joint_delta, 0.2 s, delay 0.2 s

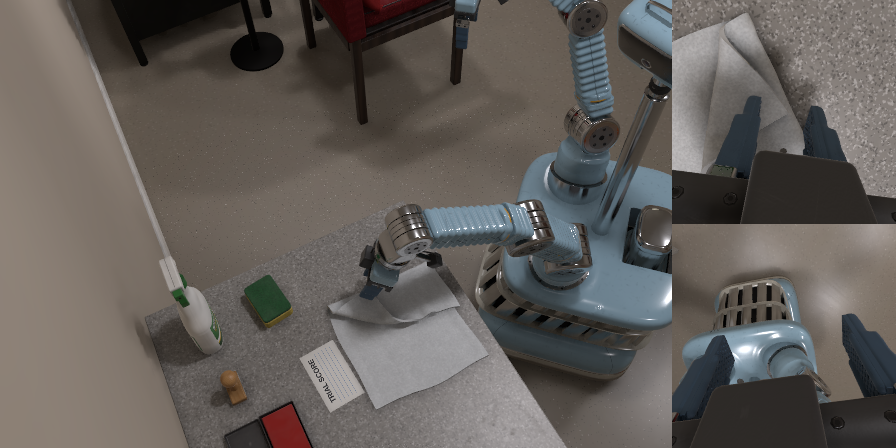R joints -32 13 -10 59 -18 115 16, 424 -202 961, 0 0 -100, 0 -100 0, 94. L joints 21 13 -11 36 -7 100 -29, 434 559 957, 35 9 -93, 16 -99 -3, 39. Torso joints 254. Camera 166 1154 2188, 26 -48 -84, -94 -34 -10

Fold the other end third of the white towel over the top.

L454486495573419452514500
